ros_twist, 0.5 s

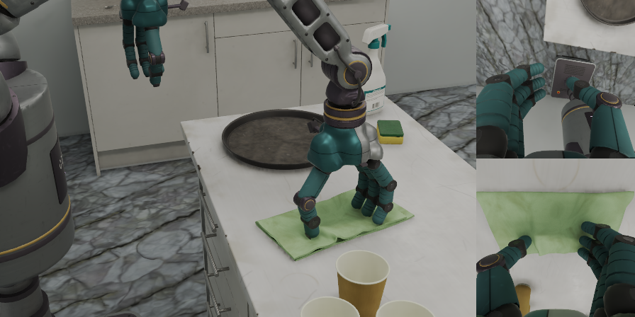R 762 -311 34, 3 0 -100, 97 24 3, 119, tips 0 -75 232, 37 72 234, 0 72 234, -37 73 234. L 433 292 193, 0 0 -100, 15 -99 0, 52, tips 0 42 232, 37 -39 235, 0 -38 234, -37 -39 235. Camera 293 -1330 783, 20 85 -48, 97 -24 -3

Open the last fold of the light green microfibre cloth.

right_twist: {linear: {x: 0.012, y: 0.003, z: 0.001}, angular: {x: 0.00, y: 0.01, z: 0.00}}
right_gripper: {position: 0.129}
right_thumb: {thumb_x: 0.000, thumb_y: -0.001, thumb_z: 0.000}
right_index: {index_x: 0.000, index_y: 0.000, index_z: 0.000}
right_middle: {middle_x: 0.000, middle_y: 0.002, middle_z: 0.000}
right_ring: {ring_x: 0.000, ring_y: 0.000, ring_z: 0.000}
left_twist: {linear: {x: 0.000, y: 0.000, z: 0.000}, angular: {x: 0.00, y: 0.00, z: 0.00}}
left_gripper: {position: 0.052}
left_thumb: {thumb_x: 0.000, thumb_y: 0.000, thumb_z: 0.000}
left_index: {index_x: 0.000, index_y: 0.000, index_z: 0.000}
left_middle: {middle_x: 0.000, middle_y: 0.000, middle_z: 0.000}
left_ring: {ring_x: 0.000, ring_y: 0.000, ring_z: 0.000}
